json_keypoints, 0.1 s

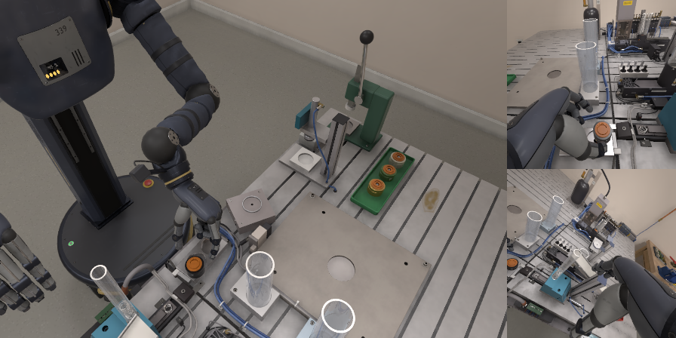R 535 -304 295, 0 0 -100, 100 0 0, 96, tips 15 -12 123, 21 106 124, 4 106 125, -13 107 122, -28 104 102. L 594 -79 65, 21 -49 -85, -93 -36 -3, 38, tips 15 -10 125, 15 -82 126, 7 -43 74, -10 -40 66, -22 -39 59. Camera 902 -278 722, -41 51 -76, 78 63 1
{"right": {"points": [534.7, -304.5, 415.1, 476.6, -304.5, 295.1, 592.6, -304.5, 295.0], "thumb": [15.0, -12.0, 123.1], "index": [21.1, 105.6, 124.2], "middle": [4.0, 106.3, 125.3], "ring": [-12.5, 106.7, 121.6], "little": [-28.2, 104.4, 102.2]}, "left": {"points": [568.3, -20.1, 167.0, 566.9, -89.2, 64.7, 621.1, -68.1, 66.2], "thumb": [15.5, -9.7, 124.8], "index": [15.5, -82.3, 125.5], "middle": [6.6, -43.5, 74.4], "ring": [-10.0, -40.1, 65.9], "little": [-21.5, -39.3, 59.3]}}

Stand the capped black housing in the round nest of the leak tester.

{"right": {"points": [534.8, -304.3, 415.1, 476.7, -304.3, 295.2, 592.7, -304.4, 295.1], "middle": [3.9, 106.2, 125.3]}, "left": {"points": [558.5, -9.4, 156.5, 567.7, -89.1, 63.0, 617.8, -64.7, 63.8], "thumb": [15.5, -13.7, 124.8], "index": [15.5, -77.3, 125.5], "middle": [5.6, -43.4, 74.5], "ring": [-10.1, -40.4, 65.7], "little": [-21.3, -39.1, 59.2]}}
